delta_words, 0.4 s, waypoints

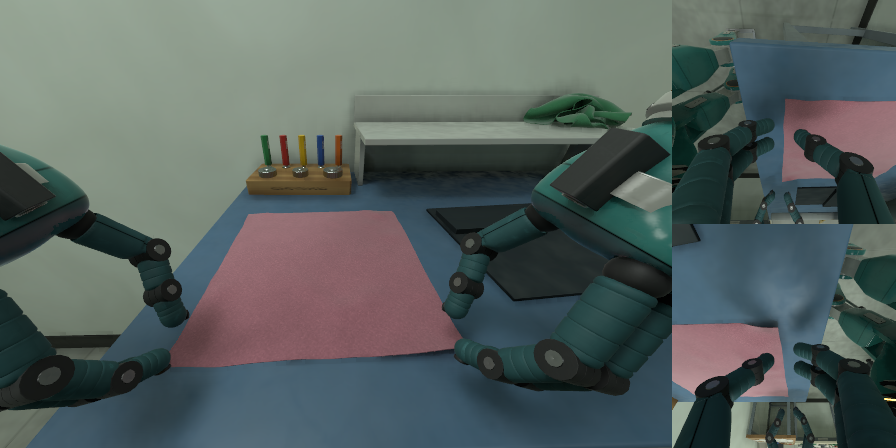R 104 154 105, -44 90 2, 2 4 -100, 21, tips 0 -19 146, 12 18 146, -12 18 147. L -135 156 98, 39 92 4, -3 -3 100, 21, tips 0 19 145, 12 -18 147, -12 -18 146. Base. Head 0 31. Camera 1057, 0 52 85, 100 0 0

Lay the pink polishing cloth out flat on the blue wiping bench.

R right 3 up 25 away 8 tipright 5 close 1t500500500i500500500m500500500 L left 4 up 24 away 8 tipleft 3 open 1t500500500i500499500m500499500
